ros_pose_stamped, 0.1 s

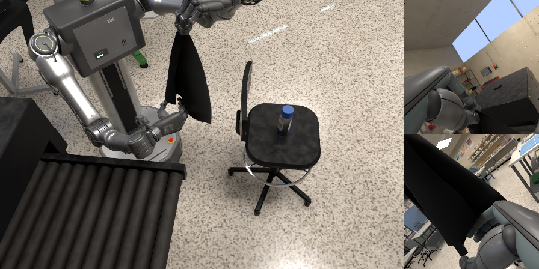R 610 34 1156, -81 55 -21, 56 83 0, 37, tips 18 29 148, 25 83 149, 5 84 149, -15 82 145, -33 85 130. L 665 91 1530, -26 -62 -74, 19 72 -67, 0, tips 16 -47 149, 25 -60 149, 5 -58 150, -15 -57 145, -33 -60 130. Camera 1396 -335 2145, -48 30 -82, 61 79 -7
right_pose: {position: {x: 0.6103, y: 0.0343, z: 1.1556}, orientation: {x: -0.231, y: -0.742, z: -0.185, w: 0.602}}
right_gripper: {position: 0.0372}
right_thumb: {thumb_x: 0.0181, thumb_y: 0.0285, thumb_z: 0.1479}
right_index: {index_x: 0.0251, index_y: 0.0832, index_z: 0.1490}
right_middle: {middle_x: 0.0046, middle_y: 0.0839, middle_z: 0.1489}
right_ring: {ring_x: -0.0151, ring_y: 0.0821, ring_z: 0.1450}
right_little: {little_x: -0.0332, little_y: 0.0852, little_z: 0.1302}
left_pose: {position: {x: 0.6654, y: 0.0913, z: 1.5299}, orientation: {x: -0.138, y: -0.922, z: 0.351, w: 0.088}}
left_gripper: {position: 0.0000}
left_thumb: {thumb_x: 0.0156, thumb_y: -0.0465, thumb_z: 0.1491}
left_index: {index_x: 0.0246, index_y: -0.0597, index_z: 0.1494}
left_middle: {middle_x: 0.0051, middle_y: -0.0582, middle_z: 0.1501}
left_ring: {ring_x: -0.0150, ring_y: -0.0570, ring_z: 0.1451}
left_little: {little_x: -0.0330, little_y: -0.0595, little_z: 0.1302}

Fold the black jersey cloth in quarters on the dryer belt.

right_pose: {position: {x: 0.5983, y: 0.0439, z: 1.1616}, orientation: {x: -0.230, y: -0.741, z: -0.185, w: 0.603}}
right_gripper: {position: 0.0352}
right_thumb: {thumb_x: 0.0171, thumb_y: 0.0285, thumb_z: 0.1479}
right_index: {index_x: 0.0251, index_y: 0.0842, index_z: 0.1490}
right_middle: {middle_x: 0.0046, middle_y: 0.0849, middle_z: 0.1489}
right_ring: {ring_x: -0.0152, ring_y: 0.0821, ring_z: 0.1440}
right_little: {little_x: -0.0332, little_y: 0.0842, little_z: 0.1302}
left_pose: {position: {x: 0.6654, y: 0.0912, z: 1.5300}, orientation: {x: -0.137, y: -0.922, z: 0.351, w: 0.088}}
left_thumb: {thumb_x: 0.0192, thumb_y: -0.0658, thumb_z: 0.1425}
left_index: {index_x: 0.0245, index_y: -0.0512, index_z: 0.1459}
left_middle: {middle_x: 0.0055, middle_y: -0.0524, middle_z: 0.1471}
left_little: {little_x: -0.0322, little_y: -0.0602, little_z: 0.1302}
